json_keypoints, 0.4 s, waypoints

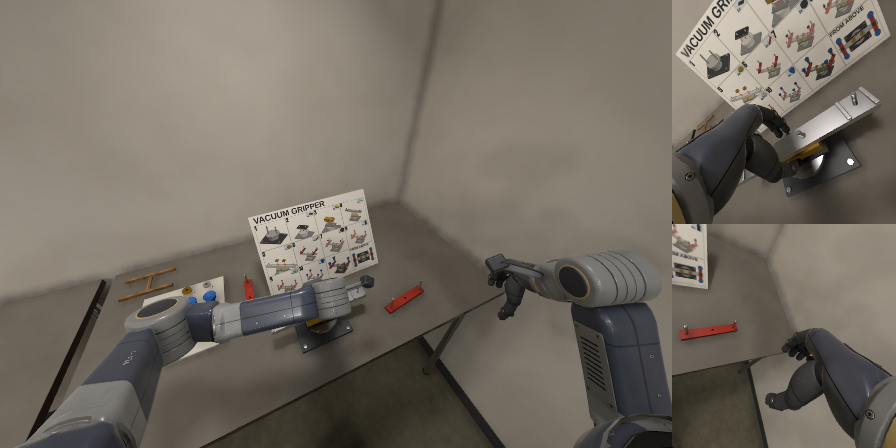R 392 -391 239, 0 0 -100, 92 -39 0, 72, tips 15 3 124, 21 91 125, 4 90 125, -13 91 121, -28 91 109. L 482 14 98, 0 0 -100, -93 -36 0, 46, tips 15 -16 124, 24 -78 125, 7 -77 125, -10 -41 59, -22 -40 54. Base. Camera 120 -7 678, 79 -5 -61, -7 -100 0
{"right": {"points": [392.2, -391.0, 359.4, 349.5, -373.0, 239.5, 434.4, -408.9, 239.3], "thumb": [15.1, 3.1, 124.0], "index": [21.1, 90.5, 124.9], "middle": [3.7, 90.1, 125.0], "ring": [-12.9, 90.6, 121.4], "little": [-27.6, 90.7, 108.7]}, "left": {"points": [481.8, 13.1, 217.5, 450.6, 1.4, 97.6, 512.5, 25.6, 97.5], "thumb": [14.8, -16.2, 124.4], "index": [24.2, -77.8, 125.3], "middle": [6.8, -77.5, 125.2], "ring": [-10.1, -40.8, 58.6], "little": [-21.6, -39.7, 53.8]}, "base": [0.0, 0.0, 0.000]}

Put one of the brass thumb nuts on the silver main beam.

{"right": {"points": [392.1, -390.7, 359.6, 349.5, -373.0, 239.7, 434.2, -408.8, 239.6], "thumb": [15.1, 3.2, 124.0], "index": [21.1, 90.4, 124.9], "middle": [3.7, 89.9, 125.0], "little": [-28.1, 92.6, 108.0]}, "left": {"points": [481.8, 12.1, 226.1, 449.7, 0.1, 106.1, 513.3, 25.0, 106.1], "thumb": [14.9, -14.9, 124.4], "index": [24.1, -78.3, 125.2], "middle": [6.8, -78.0, 125.2], "ring": [-10.0, -40.8, 62.1], "little": [-21.5, -39.4, 58.7]}}
